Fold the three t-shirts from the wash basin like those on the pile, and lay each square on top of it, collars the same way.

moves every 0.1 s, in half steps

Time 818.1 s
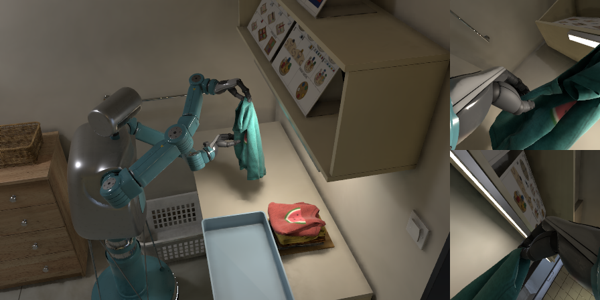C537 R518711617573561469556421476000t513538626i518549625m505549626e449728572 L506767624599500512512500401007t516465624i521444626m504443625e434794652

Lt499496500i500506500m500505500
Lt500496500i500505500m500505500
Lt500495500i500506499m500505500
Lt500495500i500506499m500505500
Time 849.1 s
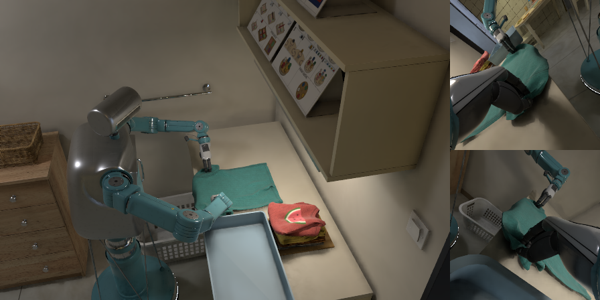C537 R480841584499599511486489598000t516543623i522557625m504555624e460766497 L466842665503599490473511596001t516459622i520444624m504443624e392798706

R498474512504500500500
R498474512t501512495
R497476514503500501500i499490496m500497499
R497480519504500500500
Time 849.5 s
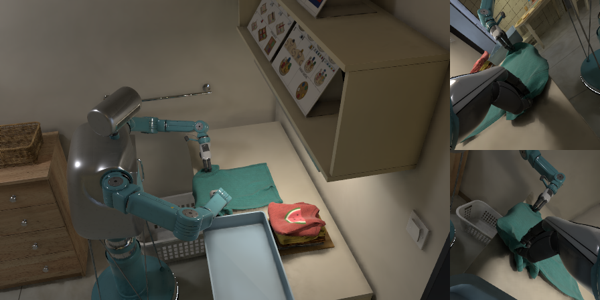C537 R479836587499599513486487598000t516542623i521556625m505555624e460764497 L466842665503599490473511596001t516459622i520444624m504443624e392798706

R496484523504500500500
R497484525504500500500
R497484525504500500500
R494486524505500502500
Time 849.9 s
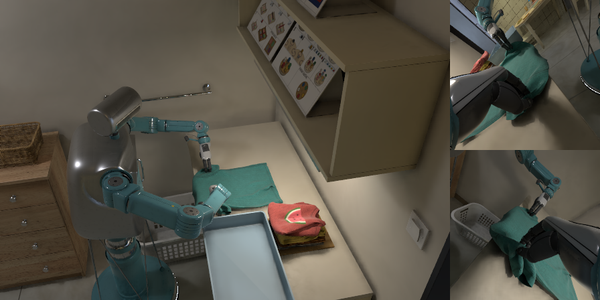C537 R479832592498599516486484598000t516542623i521556625m504554624e461764499 L466842666503599490473511596001t516459622i520444624m504443624e392798706

R493486525505500502500e507492512
R493488525504500500500
R495490526504500500500
R495496526504500500500
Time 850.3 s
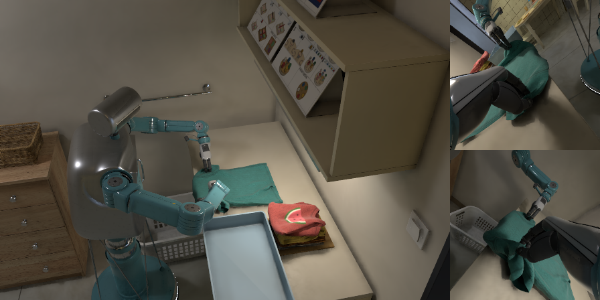C537 R477829597497598519486481597000t516542623i521556625m504554624e462763501 L466842666503599490473511596001t516459622i520444624m504443624e392798706

R497502525506500500500
R496506523506500500500
R494508524505500502500
R494508524504500500500
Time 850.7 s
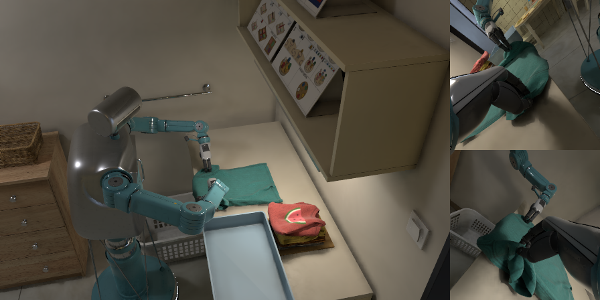C537 R476830603497597524486476596000t516542623i521556625m504555624e463765504 L466842665503599490473511596001t516459622i520444624m504443624e392798706

R496508523504500500500
R496508523504500500500
R496510521504500500500
R497512519504500500500
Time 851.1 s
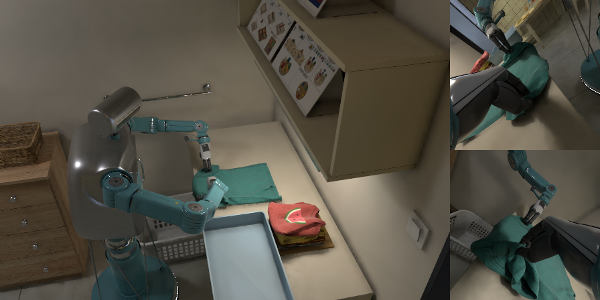C537 R475831607497596526486474595000t516542623i521556625m504555624e464768507 L466842665503599490473511596001t516459622i520444624m504443624e392798706

R497514519504500500500
R496516517504500500500
R496518517
R498520516503500501500
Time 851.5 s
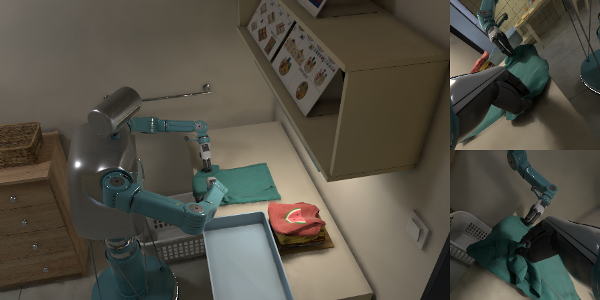C537 R474834611496596529487471595000t516542623i521556625m504555624e464772510 L466842665503599490473511596001t516459622i520444624m504443624e392798706

R500518515503500501500
R499512509
hold
hold
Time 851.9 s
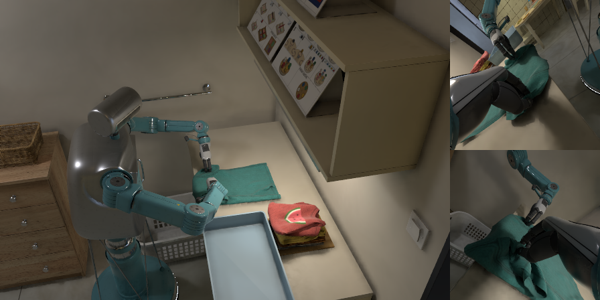C537 R474837613496595530487470594000t516542623i521556625m504555624e464775512 L466842665503599490473511596001t516459622i520444624m504443624e392798706

hold
R499502509
R499502518502500499500e504496516
R496502521
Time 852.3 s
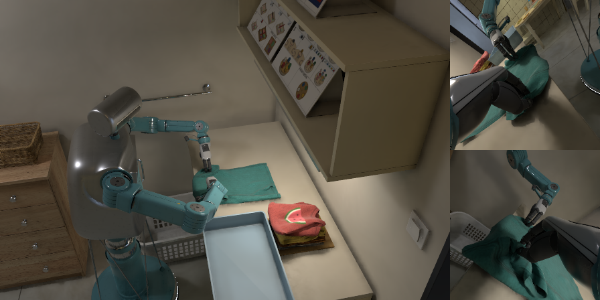C537 R474837616496595531487469594000t516542623i521556625m504555624e464774514 L466842666503599490473511596001t516459622i520444624m504443624e392798706

R497502520t501511496
R498502522t500506498i499495498m500500499
R500500522t499498500i500499499m500503500
R498496522498500501500t499487501i500508500m500510501
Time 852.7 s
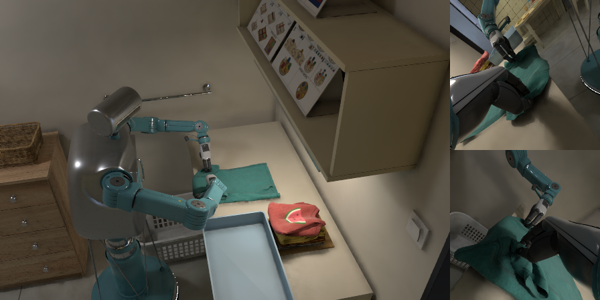C537 R473837620496595531487469594000t516541623i521557625m504557624e465774518 L466842665503599490473511596001t516459622i520444624m504443624e392798706

R498494522496500500500t499491502i500503501m500505502
R498490522t500487501i500509501m500508501
R497488520496502500500t500495501i500503501m500503501
R500484515496502500500t500492500i500508500m500508500
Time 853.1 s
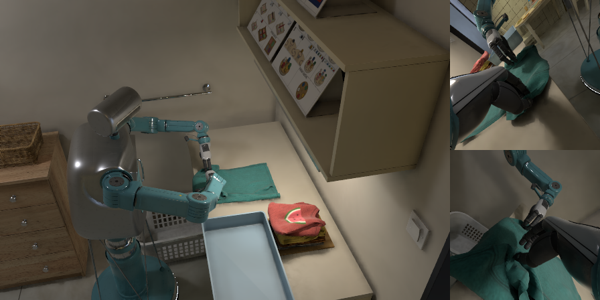C537 R473835624496596528487471595020t515529624i521564625m504564625e467771523 L466842665503599490473511596001t516459622i520444624m504443624e392798706

R500480511496502500500t500499500i500501500m500501500
R500476506497502499500t500495500i500505500m500505500
R501474504497504499500t500499500i500501500m500501500
R503476503496504500500t500496500i500504500m500504500
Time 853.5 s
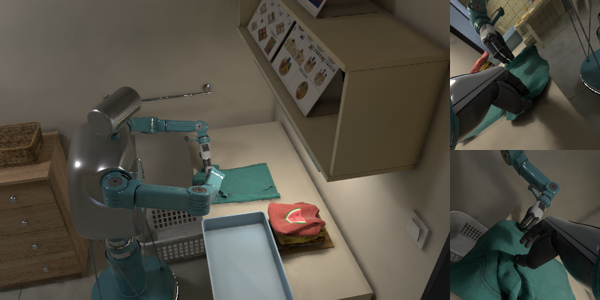C537 R473830625498597526489474596029t515525624i521569626m504569626e468764525 L466842665503599490473511596001t516459622i520444624m504443624e392798706

R504478499t500498500i500502500m500501500e504464505
R508478493498502501500t500497500i500503500m500502500
R511480485498504501500
R514482481m500502500
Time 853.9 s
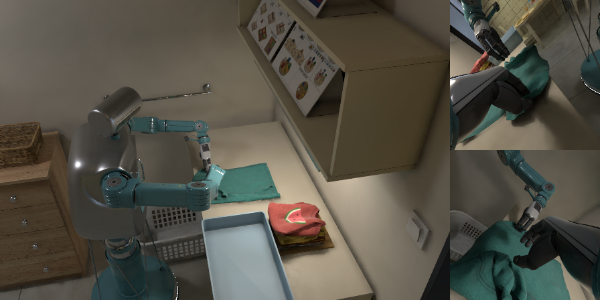C537 R475826623498597524491476597034t515523624i521571626m504571626e468758524 L466842665503599490473511596001t516459622i520444624m504443624e392798706

R513484480497502499500t500499500
R515486479
R517486478500502500500t500499500i500501500
R515486479500504500500
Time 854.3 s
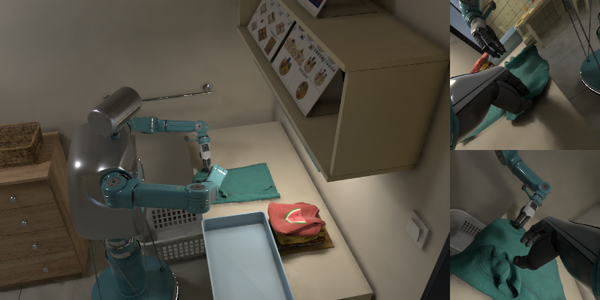C537 R478823619499597523493477597035t515522624i521572626m504572626e468757520 L466842665503599490473511596001t516459622i520444624m504443624e392798706

R514486477498504501500
R513484480 L500506500
R515484479498502501500t500499500m500501500
R515484479
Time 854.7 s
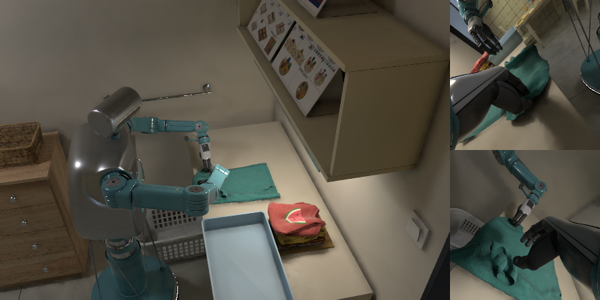C537 R481819614499598522495478597036t515521624i521573626m504573626e467755516 L466842665503599490473511596001t516459622i520444624m504443624e392798706

R517484478497504499500i500501500
R517486478
R518488480498504501500
R519490482
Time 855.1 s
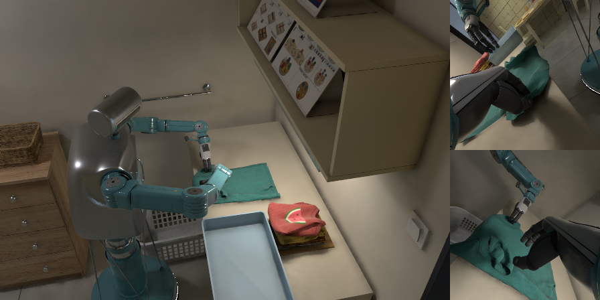C537 R484816610499598521497479598037t515521624i521573626m504573626e466754512 L466842665503599490473511596001t516459622i520444624m504443624e392798706

R521490483
R523494482
R524496484498500501500
R524496486497500499500e499498498
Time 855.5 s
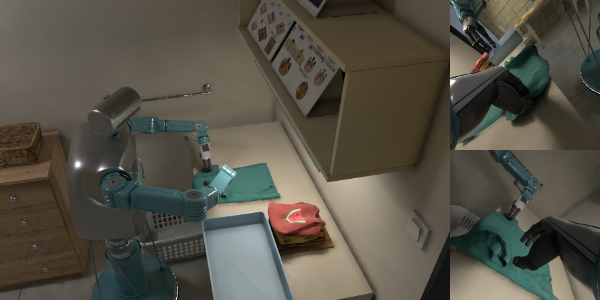C537 R489815606499598520497480598037t515521624i521574626m504573626e466755509 L466842665503599490473511596001t516459622i520444624m504443624e392798706

R524494484
R526494483
R524496484498500501500
R524496486
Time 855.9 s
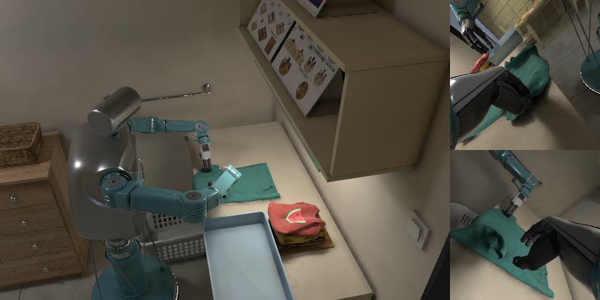C537 R494814603500598519497481598037t515521624i521574626m504573626e465755509 L466842665503599490473511596001t516459622i520444624m504443624e392798706

R524496486
R524496486498500501500
R526496483
R524494486497500499500
